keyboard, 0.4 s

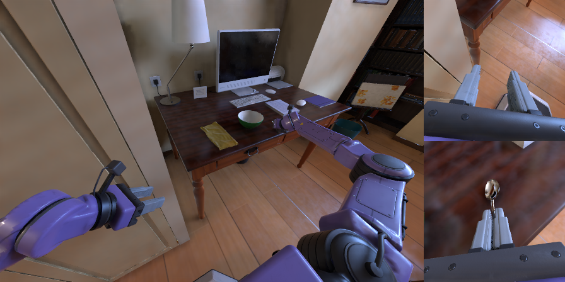R 394 486 712, 10 64 76, 99 0 -13, 6. L -168 386 206, 43 71 57, 80 0 -61, 44. Camera 504, 0 65 76, 100 0 0

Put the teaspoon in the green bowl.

R> a1 r18 x6
